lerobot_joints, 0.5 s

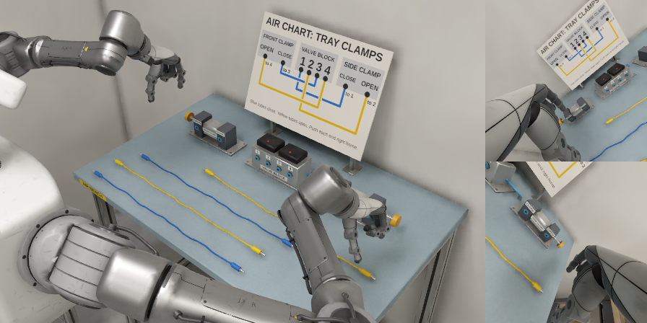R joints 39 67 -49 116 32 -82 54, 640 -399 116, -2 -32 -95, 100 -6 -1, 54, tips 11 3 134, 17 99 136, 6 47 81, -11 43 72. L joints 67 64 -52 128 58 -93 71, 622 219 290, -1 7 -100, -100 1 1, 53, tips 11 -3 134, 16 -97 135, 7 -47 80, -11 -43 71. Torso joints 769. Base. Camera -165 -793 1021, 57 55 -61, 67 -74 -3
{"right_j1.pos": 39.1, "right_j2.pos": 66.6, "right_j3.pos": -48.7, "right_j4.pos": 116.2, "right_j5.pos": 31.6, "right_j6.pos": -81.6, "right_j7.pos": 53.7, "right_grip.pos": 52, "right_thumb_x.pos": 10.8, "right_thumb_y.pos": 2.9, "right_thumb_z.pos": 134.1, "right_index_x.pos": 16.7, "right_index_y.pos": 98.7, "right_index_z.pos": 135.7, "right_middle_x.pos": 6.3, "right_middle_y.pos": 46.7, "right_middle_z.pos": 80.7, "right_ring_x.pos": -11.1, "right_ring_y.pos": 43.5, "right_ring_z.pos": 71.6, "left_j1.pos": 67.5, "left_j2.pos": 64.1, "left_j3.pos": -51.6, "left_j4.pos": 127.6, "left_j5.pos": 58.1, "left_j6.pos": -92.7, "left_j7.pos": 70.9, "left_grip.pos": 52, "left_thumb_x.pos": 10.7, "left_thumb_y.pos": -2.7, "left_thumb_z.pos": 134.2, "left_index_x.pos": 16.2, "left_index_y.pos": -97.4, "left_index_z.pos": 135.4, "left_middle_x.pos": 6.7, "left_middle_y.pos": -47.3, "left_middle_z.pos": 80.1, "left_ring_x.pos": -10.6, "left_ring_y.pos": -43.4, "left_ring_z.pos": 71.3, "t1.pos": 768.6, "forward.pos": 0.0, "left.pos": 0.0, "turn_left.pos": 0.0}

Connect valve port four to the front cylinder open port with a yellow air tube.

{"right_j1.pos": 37.3, "right_j2.pos": 63.9, "right_j3.pos": -50.4, "right_j4.pos": 112.4, "right_j5.pos": 27.7, "right_j6.pos": -78.5, "right_j7.pos": 54.0, "right_grip.pos": 25, "right_thumb_x.pos": 14.8, "right_thumb_y.pos": 22.8, "right_thumb_z.pos": 122.2, "right_index_x.pos": 16.5, "right_index_y.pos": 78.7, "right_index_z.pos": 123.5, "right_middle_x.pos": 6.2, "right_middle_y.pos": 46.6, "right_middle_z.pos": 80.7, "right_ring_x.pos": -11.1, "right_ring_y.pos": 43.5, "right_ring_z.pos": 71.5, "left_j1.pos": 64.1, "left_j2.pos": 53.7, "left_j3.pos": -64.8, "left_j4.pos": 119.9, "left_j5.pos": 41.0, "left_j6.pos": -90.6, "left_j7.pos": 70.7, "left_grip.pos": 25, "left_thumb_x.pos": 14.8, "left_thumb_y.pos": -21.5, "left_thumb_z.pos": 122.4, "left_index_x.pos": 17.3, "left_index_y.pos": -77.1, "left_index_z.pos": 124.2, "left_middle_x.pos": 6.7, "left_middle_y.pos": -47.3, "left_middle_z.pos": 80.0, "left_ring_x.pos": -10.6, "left_ring_y.pos": -43.4, "left_ring_z.pos": 71.3, "t1.pos": 767.8, "forward.pos": 0.0, "left.pos": 0.0, "turn_left.pos": 0.0}
